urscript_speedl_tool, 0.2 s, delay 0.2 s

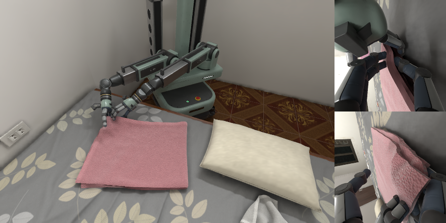R -316 716 564, 15 47 -87, -8 88 46, 86, tips 0 -52 146, 12 51 147, -12 51 147. L -286 716 622, -72 41 -56, 32 91 25, 11, tips 0 15 145, 12 -14 146, -12 -13 146. Camera 775, 1 73 69, 100 -1 0

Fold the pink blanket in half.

speedl(in_tool([0.000, 0.000, 0.000, 0.00, 0.00, 0.00]), a=5) # right
rq_move(81) # right
set_thumb([0.000, 0.000, 0.000]) # right
set_index([0.000, 0.000, 0.000]) # right
set_middle([0.000, 0.000, 0.000]) # right
speedl(in_tool([0.003, 0.012, 0.001, 0.00, 0.00, 0.00]), a=5) # left
rq_move(255) # left
set_thumb([0.000, -0.073, -0.030]) # left
set_index([0.000, 0.054, -0.023]) # left
set_middle([0.000, 0.057, -0.025]) # left
